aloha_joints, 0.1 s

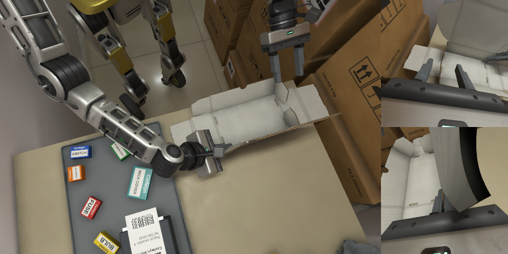R joints 41 17 -33 51 81 -56 -70, 601 -95 36, 34 72 -61, 91 -42 0, 2. L joints 22 27 -28 100 27 -52 9, 568 150 116, 74 -32 -59, -39 -92 0, 55. Torso joints 467. Base. Camera 607 -250 642, -20 19 -96, 67 74 1
[0.376, 0.473, -0.485, 1.746, 0.473, -0.908, 0.154, 0.50, 0.720, 0.290, -0.575, 0.885, 1.421, -0.981, -1.230, 0.02, 0.467, 0.000, 0.000, 0.000]

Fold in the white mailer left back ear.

[0.381, 0.471, -0.486, 1.741, 0.478, -0.913, 0.154, 0.50, 0.719, 0.283, -0.577, 0.869, 1.419, -0.980, -1.234, 0.00, 0.466, 0.000, 0.000, 0.000]
